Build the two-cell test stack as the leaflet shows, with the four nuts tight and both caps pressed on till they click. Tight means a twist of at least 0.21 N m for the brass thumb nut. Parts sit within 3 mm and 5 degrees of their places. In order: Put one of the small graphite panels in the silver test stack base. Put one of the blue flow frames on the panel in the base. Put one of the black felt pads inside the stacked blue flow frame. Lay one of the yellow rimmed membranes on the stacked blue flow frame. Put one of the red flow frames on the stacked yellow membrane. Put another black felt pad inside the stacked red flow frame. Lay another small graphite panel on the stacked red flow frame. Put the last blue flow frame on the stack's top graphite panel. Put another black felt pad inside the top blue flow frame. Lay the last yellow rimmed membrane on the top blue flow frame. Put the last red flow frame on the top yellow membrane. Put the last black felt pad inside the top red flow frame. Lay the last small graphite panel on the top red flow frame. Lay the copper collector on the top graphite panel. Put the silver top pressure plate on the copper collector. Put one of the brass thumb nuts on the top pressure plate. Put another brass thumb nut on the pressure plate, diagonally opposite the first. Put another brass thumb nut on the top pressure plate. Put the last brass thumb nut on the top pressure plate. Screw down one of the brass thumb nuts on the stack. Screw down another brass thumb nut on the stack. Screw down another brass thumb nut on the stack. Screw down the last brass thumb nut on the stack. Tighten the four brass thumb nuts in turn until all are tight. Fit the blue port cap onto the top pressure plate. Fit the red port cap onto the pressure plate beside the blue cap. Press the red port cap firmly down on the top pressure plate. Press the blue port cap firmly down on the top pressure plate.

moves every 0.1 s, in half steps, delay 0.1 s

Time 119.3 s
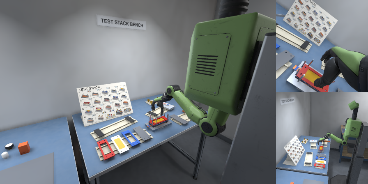C519 R536608455496600502442496581069t515505624i523588625m506588626r490540566e591586378

R498498499 B500500558
B500500565
R498500500500500500500 B500500571
B500500575
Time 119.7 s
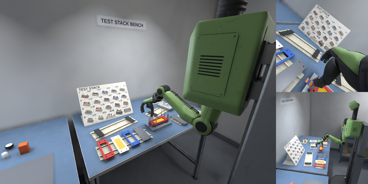C519 R513608446496600501427496568069t515505624i523588625m506588626r490540566e582586381

B500500577
R500500498 B500500577
B500500574
B500500569
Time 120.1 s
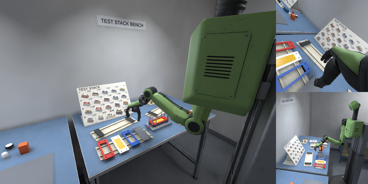C519 R490608429496600500413496550069t515505624i523588625m506588626r490540566e572586382

B500500563
B500500554
B500500544
B500500533
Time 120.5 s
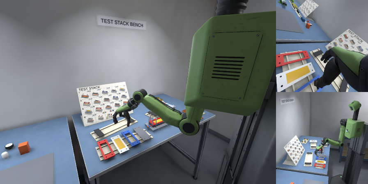C519 R476608414496600499406496535069t515505624i523588625m506588626r490540566e564586381

R502500501 B500500521
hold
hold
hold
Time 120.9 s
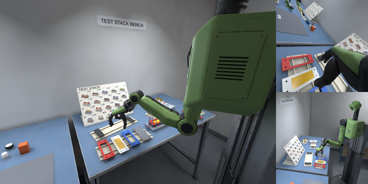C519 R473608410496600500405496531069t515505624i523588625m506588626r490540566e563586381

R508504517498508499500t500509500i500491500m500492499 B500500500
R517508535495518495500t500503500i500499500m500499499
R531514561492532492500t500508500i500496500m500497499r500500499
R539518579491544490500i500495500m500495500r500500501
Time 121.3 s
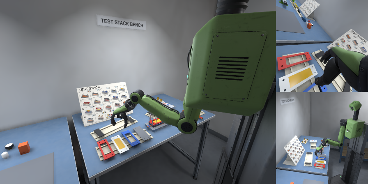C519 R477610417499600496410501544060t515510624i523585625m506585625r490540566e565586388

R545520588492548492500i500495500m500495500r500500501
R547518587494550491500t500504500i500495500m500495500
R549516585494552491500t500502500i500499500m500499500r500500499
R546514584496552493500t501507500i500496500m500497500r500500498
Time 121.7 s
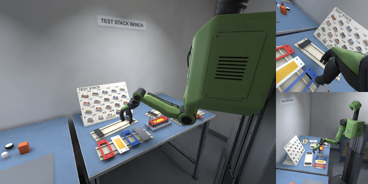C519 R487614436503599490433510574049t515515624i523579625m506580625r490540567e571584404

R548516581496550493500t500501500i500499500m500499500r500500499
R552514580499550494500t500506499i500496499m500496499r500500499
R553512578501552494500t500498500i500501500m500499500r500500501
R555514575501552494500
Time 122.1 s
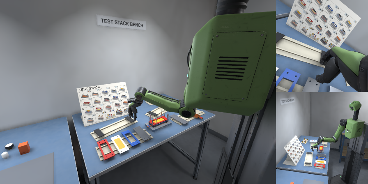C519 R498618452503599487466514593042t515520624i523576625m506577624r490540565e575580416

R554512573503552495500m500501501
R556512573505552495500t500498500
R560512570505550495500
R562512570507550494500
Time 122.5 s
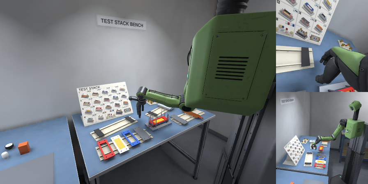C519 R509621468502599488505512599047t515516624i523578625m506578625r490540566e578575424

R566512569509550496500
R567512566511550495500
R572512561511550495500
R572510559513550495500
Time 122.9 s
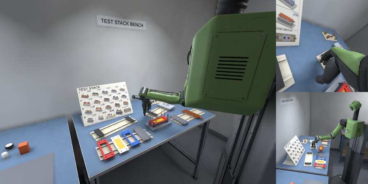C519 R524624482502600495542504591047t515516624i523578625m506578625r490540566e580571431

R571508557513548495500
R568506552515546494500
R552504537512534497500
R535500525508522498500
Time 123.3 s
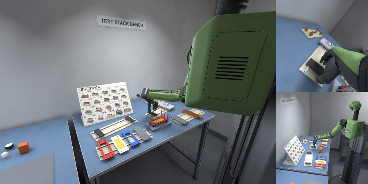C519 R537626493504600503569495572047t515516624i523578625m506578625r490540566e581568435

R519498512504510499500
R507498503502502500500
hold
hold
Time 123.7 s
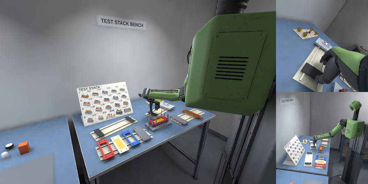C519 R539626495505600505572493569047t515516624i523578625m506578625r490540566e581567436

R500504498
R495510497498500500500
R492516494497498503500
R492520494
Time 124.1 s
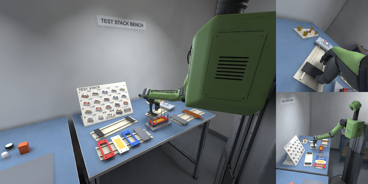C519 R538628494504600504572495570047t515516624i523578625m506578625r490540566e580568435

R495522495497500503500
R498522499499500502500
R498516500499500502500
R500510500
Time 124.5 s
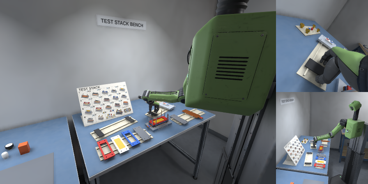C519 R538632494502600502572497570047t515516624i523578625m506578625r490540566e579569434

hold
R500502498
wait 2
Rt500504500i500496500m500496500
Rt500512500i500488500m500488500
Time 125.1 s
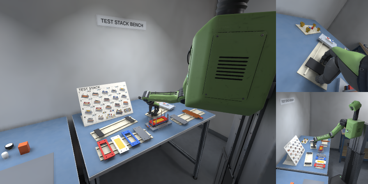C519 R538633493502600501572498570047t515516624i523578625m506578625r490540566e579569434

Rt500512500i500488500m500488500
Rt500502500i500499500m500499500
Rt500506498i500500499m500499498r500500498
R500500500t501511497i500498498m500498497r500500497
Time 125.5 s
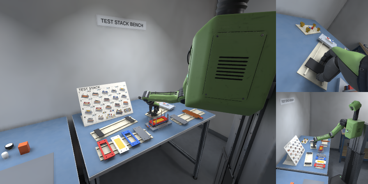C519 R538633493502600502572498570035t515521625i524571626m506571626r490540566e579569434

Ri500495499m500495498
Rt501510498i499494499m500494499r500500497
R500498500r500500497
R500492500
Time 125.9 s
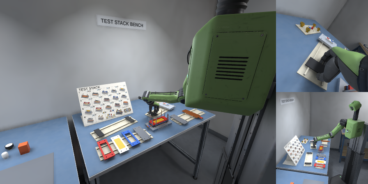C519 R538633494502600502572498570032t515524624i524571625m507571625r490540562e579569434

R500486500502498500500r500500497
R500472498501496498500
R497460497503492495500
R491456490501478494500r500501497
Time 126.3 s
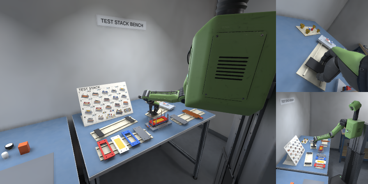C519 R538628493503600503570495571032t515524624i523571625m507571625r490540559e581568435

R490460482498464492500
R485460473496454491500
R479458464496450491500r500501499
R477458456496448491500
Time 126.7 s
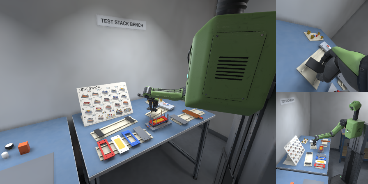C519 R535619489509600503547493588032t515524624i523571625m507571625r490541556e589566435

R476460452498446490500
R475462448498446490500
R476466444498446490500
R479474439498446490500
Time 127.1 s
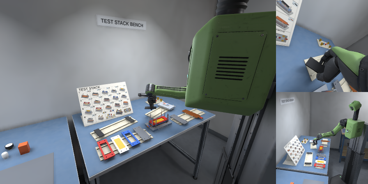C519 R531610479514599506507493599032t515524624i523571625m507571625r490542556e596564435

R483482436498446492500
R486488433496446493500
R488494431496448491500
R489498429496448491500
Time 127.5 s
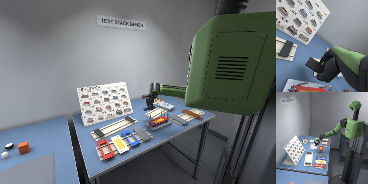C519 R528606465517598511467495594032t515524624i523571625m507571625r490542556e603563432

R492498432496450493500
R495498446499462496500
R498500464498476499500
R500502482
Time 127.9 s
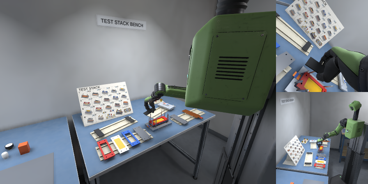C519 R527605453517597516438498579032t515524624i523571625m507571625r490542556e608563428

R498502492500496500500
hold
R500500500500500500500
B500500499
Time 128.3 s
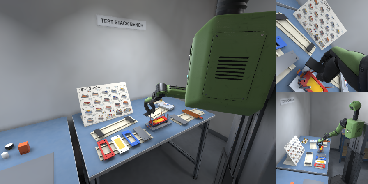C519 R526605451517597516436499577032t515524624i523571625m507571625r490542556e609563428

B500500489
B500500472
R502500500 B500500456
B500500451
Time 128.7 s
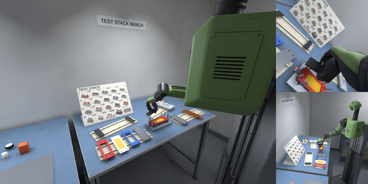C519 R535605455518597515442499581032t515524624i523571625m507571625r490542556e615563425

B500500456
B500500471
hold
R496500499
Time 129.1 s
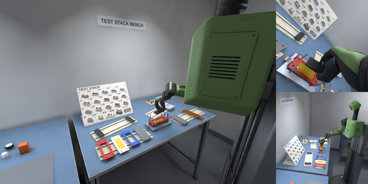C519 R546605457519597513449499586032t515524624i523571625m507571625r490542556e623563420

hold
hold
hold
R502512500498498500500
